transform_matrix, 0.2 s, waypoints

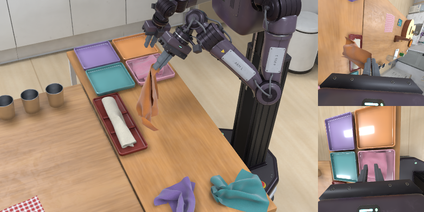R 299 -307 121, 25 -21 -94, -97 -2 -26, 18. L 450 99 327, 66 0 -75, 75 1 66, 2. Base. Camera 1023 1300 1339, -33 -67 -67, -91 42 3
right matrix: -0.035 -0.966 0.255 0.299 -0.978 -0.018 -0.206 -0.307 0.203 -0.257 -0.945 0.121; gripper: 0.018
left matrix: -0.006 0.748 0.664 0.450 1.000 0.005 0.003 0.099 -0.001 0.664 -0.748 0.327; gripper: 0.002
base: 0.000 0.000 0.000

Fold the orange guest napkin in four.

right matrix: -0.035 -0.966 0.255 0.299 -0.978 -0.018 -0.206 -0.307 0.204 -0.257 -0.945 0.121
left matrix: 0.003 0.748 0.663 0.450 1.000 -0.002 -0.003 0.097 -0.001 0.663 -0.748 0.328; gripper: 0.004
